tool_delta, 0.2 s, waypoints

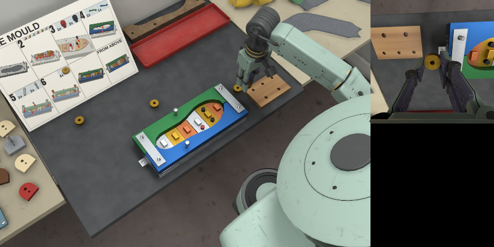R 212 921 688, 0 100 1, -83 1 -56, 27. Base. Camera 1038, 1 87 50, 100 -2 0

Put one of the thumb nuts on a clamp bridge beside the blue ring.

R522537492499501485487 B500500500
